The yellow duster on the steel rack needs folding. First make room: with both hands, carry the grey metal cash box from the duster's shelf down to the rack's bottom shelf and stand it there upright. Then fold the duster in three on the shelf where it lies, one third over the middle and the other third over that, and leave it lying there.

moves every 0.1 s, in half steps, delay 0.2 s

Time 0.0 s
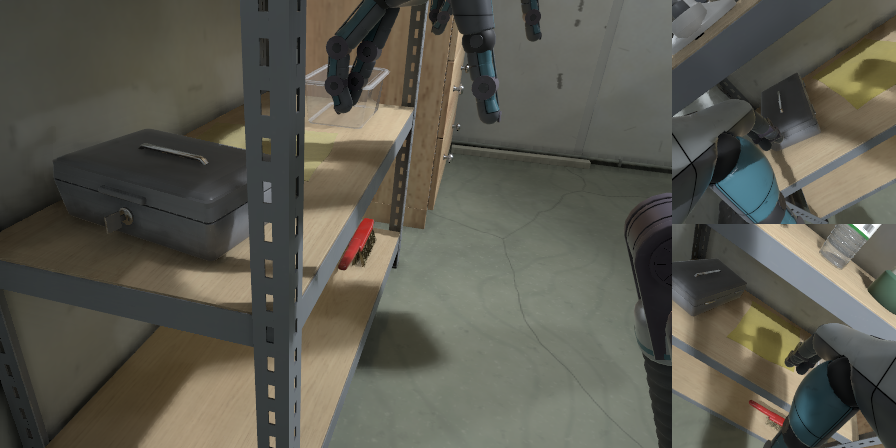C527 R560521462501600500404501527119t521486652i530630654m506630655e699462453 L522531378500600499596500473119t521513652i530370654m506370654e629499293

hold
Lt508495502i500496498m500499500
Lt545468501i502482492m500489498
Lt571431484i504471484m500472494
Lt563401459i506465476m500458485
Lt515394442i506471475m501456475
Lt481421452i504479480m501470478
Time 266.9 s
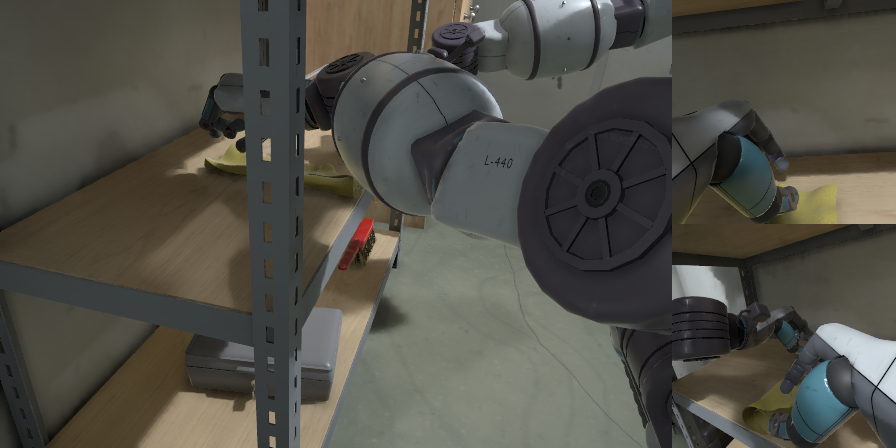C527 R515563445478570432404473504016t521533653i523583655m509555592e660502478 L462564442459576551588547503010t522463653i523419655m508446592e545528308

R487506527 L586486450487506514500e539508437
R493504514 L589490454491506514500e542506440
R497502507500502500500 L590496457494504513500e545504444
L592498458495504511500e546502447
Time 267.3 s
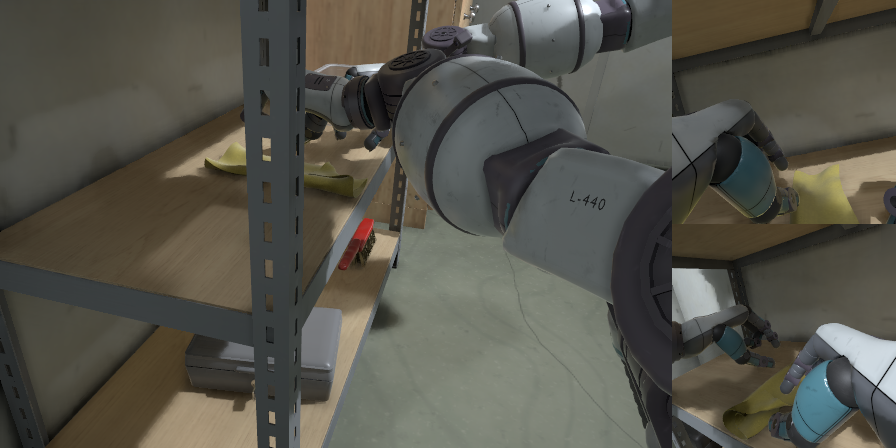C527 R512564452477568431404473506016t521533653i523583655m509555592e656503478 L479560431454576545584555494014t521466653i523418655m508446593e552530294

L591500459495506511500e545500448
L586508468496506509500e541500456
L577516475498506508500e535500464
L568524484499506506500e529498472
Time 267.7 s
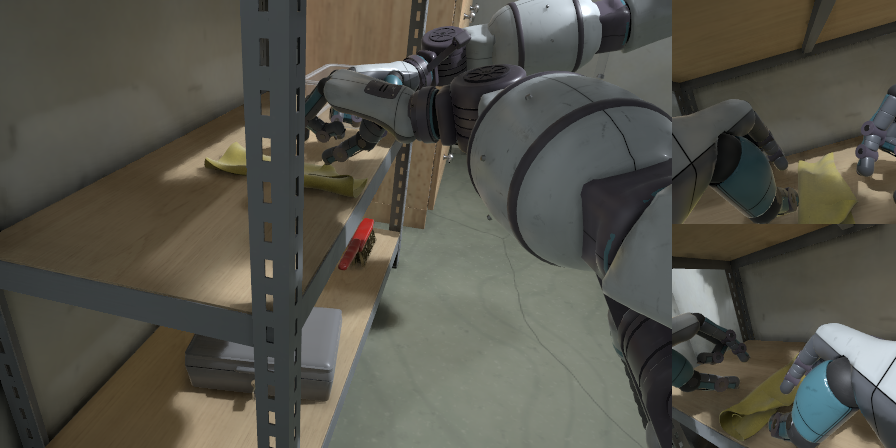C527 R512564452476568431404473507016t521533653i523583655m509555592e656504477 L498559423449574544579561488014t521466653i523418655m508446593e562530283

L559530488499508506500
L543526494500506504500
L529520496501504503500
L514510498
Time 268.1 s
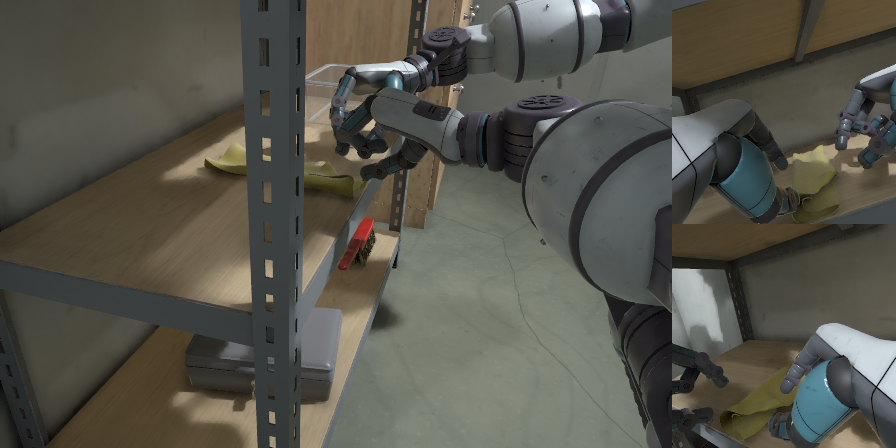C527 R512564452476568431404473507016t521533653i523583655m509555592e656504477 L512565420448572546575564484014t521466653i523418655m508446593e569530277

hold
hold
hold
L496502503
L491506505500498500500
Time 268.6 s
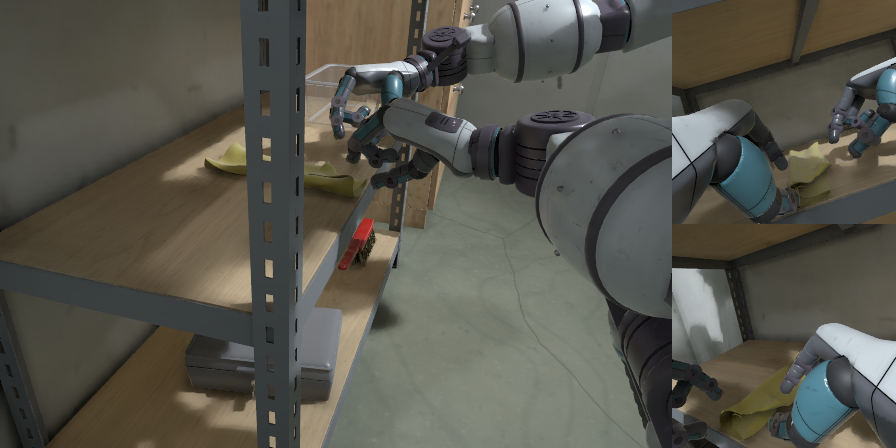C527 R512564452476568431404473507016t521533653i523583655m509555592e656504477 L514566420448572546574565484014t521466653i523418655m508446593e570530276

L483512507501496503500
L479514507501496503500
L478514509501496503500
L478510509
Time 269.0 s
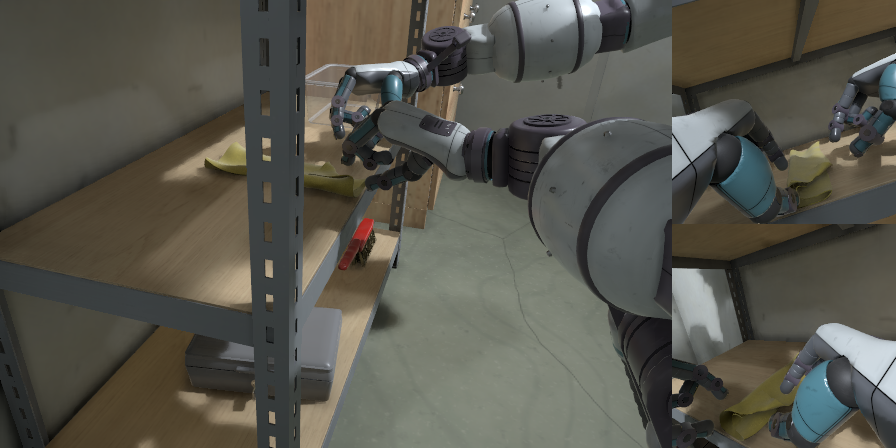C527 R512564452476568431404473507016t521533653i523583655m509555592e656504477 L511568421446571546574566485014t521466653i523418655m508446593e569530279

L480508508499498502500
L479504507e484500510
L481502507
L481500507
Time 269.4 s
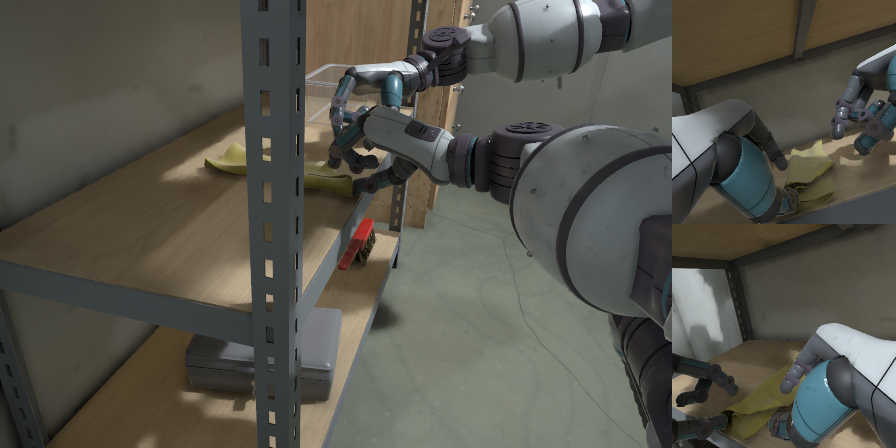C527 R512564452476568431404473507016t521533653i523583655m509555592e656504477 L506570422445570545573567486014t521466653i523418655m508446593e568531282

L488500507
L491500505
L495500502
hold
